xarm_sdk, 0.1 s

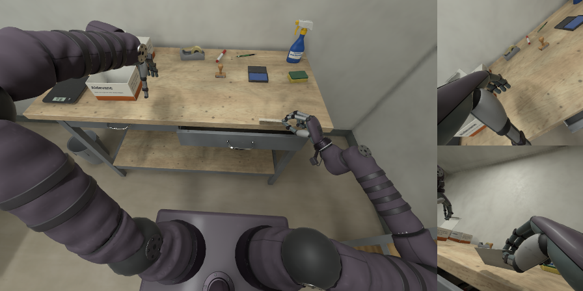R 544 -248 224, 59 70 -40, 52 5 85, 0, tips 15 38 139, 21 48 140, 4 46 139, -9 32 66, -23 32 59. L 622 312 329, 0 0 -100, -100 0 0, 114, tips 15 24 137, 21 -109 141, 4 -109 141, -13 -110 136, -28 -111 118. Camera 42 3 790, 55 3 -84, 6 -100 0
right.set_servo_cartesian([543.7, -247.7, 224.0, 115.1, -19.2, 131.0])
right.set_gripper_position(0)
right.move_thumb(14.8, 38.0, 138.8)
right.move_index(20.6, 48.0, 140.2)
right.move_middle(3.8, 45.9, 139.2)
right.move_ring(-8.7, 32.4, 65.9)
right.move_little(-22.5, 32.4, 59.3)
left.set_servo_cartesian([622.1, 312.3, 328.9, 179.9, 0.0, -90.0])
left.set_gripper_position(850)
left.move_thumb(15.0, 24.4, 137.4)
left.move_index(21.1, -109.2, 140.6)
left.move_middle(4.0, -109.3, 140.5)
left.move_ring(-12.6, -110.0, 135.9)
left.move_little(-28.1, -111.1, 118.1)

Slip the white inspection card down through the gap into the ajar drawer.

right.set_servo_cartesian([527.4, -285.8, 218.1, 120.4, -29.4, 131.8])
right.move_thumb(19.4, 68.6, 124.0)
right.move_index(18.6, 29.0, 130.2)
right.move_middle(5.1, 31.3, 130.4)
right.move_ring(-8.7, 33.4, 62.8)
right.move_little(-22.5, 33.4, 56.3)
left.set_servo_cartesian([622.2, 312.2, 328.9, 179.9, 0.0, -90.0])
